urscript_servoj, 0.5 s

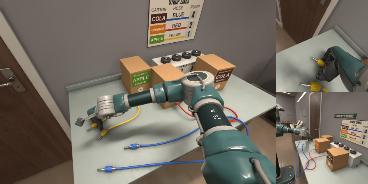R joints 84 36 -103 103 -131 51 -114, 565 -4 864, -3 8 -100, 94 34 0, 18, tips 16 23 106, 17 69 107, 6 44 74, -10 41 65, -21 39 59. Torso joints 679. Base. Head -24 40. Camera 131 -38 1409, 69 -31 -65, -41 -91 0
servoj([1.4638, 0.6234, -1.7964, 1.7999, -2.2924, 0.8886, -1.9823])
rq_move(208)
set_thumb([0.016, 0.023, 0.106])
set_index([0.017, 0.069, 0.107])
set_middle([0.006, 0.044, 0.074])
set_ring([-0.010, 0.041, 0.065])
set_little([-0.021, 0.039, 0.059])
set_torso([0.679])
set_base([0.000, 0.000, 0.0000])
set_head([-0.4264, 0.7059])

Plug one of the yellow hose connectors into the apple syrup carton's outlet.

servoj([1.4446, 0.6180, -1.8011, 1.7888, -2.3155, 0.8769, -1.9731])
rq_move(214)
set_thumb([0.017, 0.024, 0.106])
set_ring([-0.010, 0.040, 0.066])
set_little([-0.021, 0.039, 0.060])
set_head([-0.4236, 0.7068])
